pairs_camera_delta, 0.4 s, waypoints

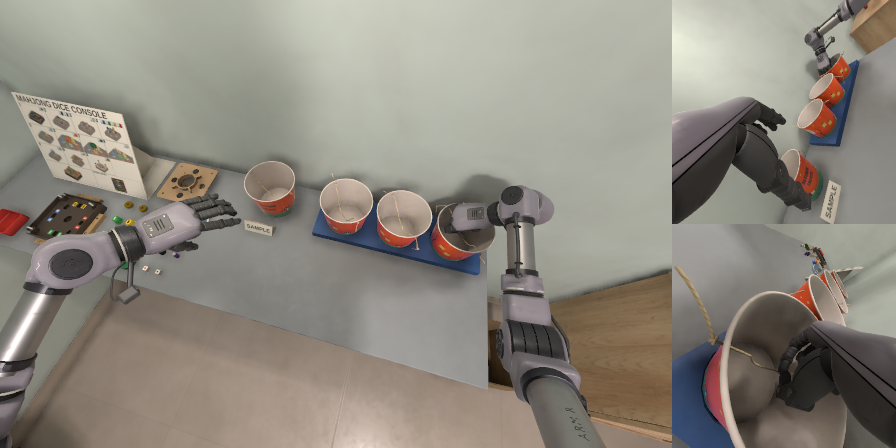R 375 19 798, 7 25 97, -99 -5 9, 0, tips 15 41 109, 21 49 110, 5 45 63, -12 43 56, -28 40 51. L -269 17 556, 19 5 98, -82 56 14, 96, tips 15 12 123, 26 -105 124, 5 -106 125, -16 -106 122, -39 -101 104. Base. Head 0 62. Camera 1596, 0 -47 -88

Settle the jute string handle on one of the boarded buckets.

R: position x=+4 y=+20 z=+13 thumb thumb_x=+1 thumb_y=+5 thumb_z=-3 index index_x=+0 index_y=-6 index_z=-4 middle middle_x=+0 middle_y=+0 middle_z=+1 ring ring_x=+0 ring_y=+0 ring_z=+0 little little_x=+0 little_y=+0 little_z=+0 | L: position x=+0 y=+0 z=+0 thumb thumb_x=+0 thumb_y=-1 thumb_z=+0 index index_x=+0 index_y=+1 index_z=+0 middle middle_x=+0 middle_y=+0 middle_z=+0 ring ring_x=+0 ring_y=+0 ring_z=+0 little little_x=+0 little_y=-1 little_z=+0 | base forward=+0 left=+0 turn_left=+0.0
